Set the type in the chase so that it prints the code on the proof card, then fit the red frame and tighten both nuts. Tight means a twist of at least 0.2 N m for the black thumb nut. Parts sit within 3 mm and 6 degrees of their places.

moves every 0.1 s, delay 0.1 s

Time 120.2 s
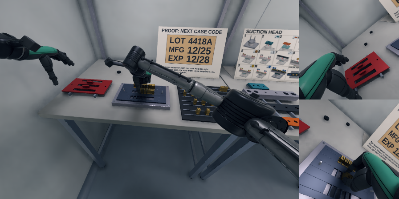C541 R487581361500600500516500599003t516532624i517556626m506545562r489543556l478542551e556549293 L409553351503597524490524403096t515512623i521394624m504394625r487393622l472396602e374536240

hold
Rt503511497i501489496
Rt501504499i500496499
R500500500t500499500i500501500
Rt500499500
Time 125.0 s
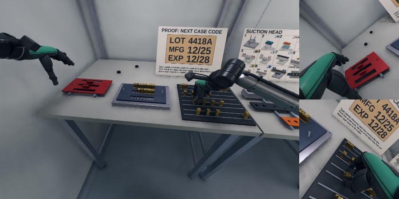C541 R554584343500600500509500600010t515529624i515565626m506544574r490541566l478539560e614549261 L409553351503597524490524403096t515512623i521394624m504394625r487393622l472396602e374536240

Rt500504500i501495500
Rt500504500i501494500
Rt500504500i501494500
Rt499500500i500499500
Rt500505499i500494498r500500499l501500499
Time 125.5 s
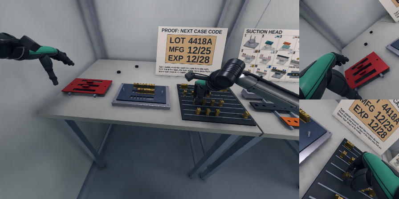C541 R554584343500600500509500600004t515533625i516559626m506544574r490541566l478539560e614549261 L409553351503597524490524403096t515512623i521394624m504394625r487393622l472396602e374536240

Rt501511496i502489495m500500497r500500497l501500497
Rt502515495i503486494
Ri502487495m500500497r500500497l501500497
R500496500i502486495m500500497r500500497l501500497
R500489501m500500497
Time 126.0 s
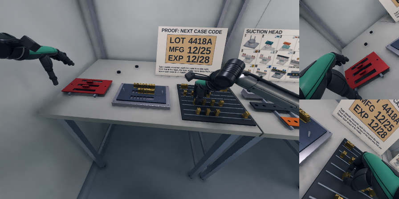C541 R554584343500600500509500600002t515534624i516558625m507544571r490540562l479539556e614549261 L409553350503597524490524403096t515512623i521394624m504394625r487393622l472396602e374536240

R499481501m500500497r500500497l500500498
R497474500m500500497l500500498
R486472503m500500497r500501497l500500498
R469475508500501500500e479497528
R455483512m500500497r500501498l500501499
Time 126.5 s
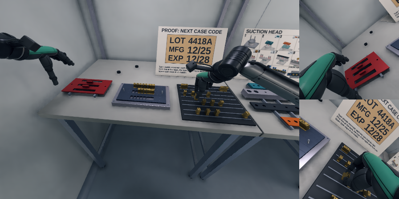C541 R550573345500600500509500600002t515534624i516558625m507544566r490541558l479539553e609547268 L409553351503597524490524403096t515512623i521394624m504394625r487393622l472396602e374536240

R449491513
R448497513
R448499512501501500500m500501499r499501499l500501499
R447499511
R446498511501501500500e456495525
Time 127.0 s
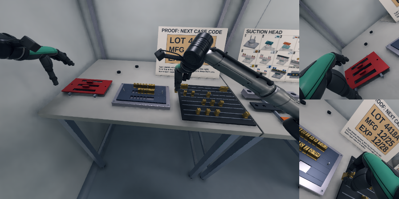C541 R524570351500600500511500599002t515534624i516558625m507545563r490542557l478541552e588549284 L409553351503597524490524403096t515512623i521394624m504394625r487393622l472396602e374536240

R445498511
R445498511
R446499511
R448499512501501500500
R452501511
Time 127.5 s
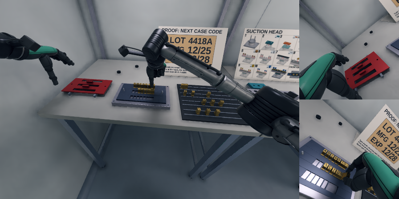C541 R497569357500600499512501599002t515534624i516558625m507545563r490542556l478541551e563545293 L409553350503597524490524403096t515512623i521394624m504394625r487393622l472396602e374536240

R458504509e460492503
R471510507e473496501
R486515504
R496517501
R500514500500500501500t503514495i502487495r500501499l500501500
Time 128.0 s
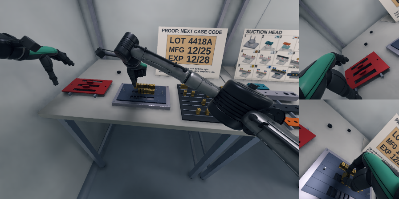C541 R481575360501600500513500599002t515534624i516558625m507545563r490542556l478541551e551544294 L409553350503597524490524403096t515512623i521394624m504394625r487393622l472396602e374536240

R501508500
R501503500
hold
hold
hold
